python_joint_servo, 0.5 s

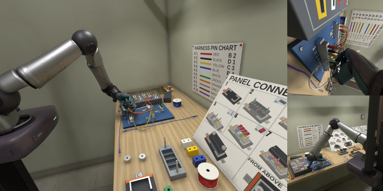R joints -23 65 36 91 -95 95 83, 486 196 56, 0 -83 -56, 100 0 1, 0, tips 15 39 106, 19 54 109, 6 45 63, -11 43 56, -22 42 51. Torso joints 663. Base. Camera 482 -495 405, 13 93 -35, 98 -18 -12
arm.servo_j([-0.408, 1.142, 0.631, 1.596, -1.652, 1.657, 1.453])
arm.gripper.move(0.000)
arm.move_thumb(0.015, 0.039, 0.106)
arm.move_index(0.019, 0.054, 0.109)
arm.move_middle(0.006, 0.045, 0.063)
arm.move_ring(-0.011, 0.043, 0.056)
arm.move_little(-0.022, 0.042, 0.051)
torso.move(0.663)
base.move(0.000, 0.000, 0.000)

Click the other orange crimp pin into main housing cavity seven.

arm.servo_j([-0.418, 1.155, 0.631, 1.588, -1.650, 1.653, 1.455])
arm.move_thumb(0.020, 0.057, 0.094)
arm.move_index(0.023, 0.035, 0.095)
arm.move_ring(-0.010, 0.043, 0.056)
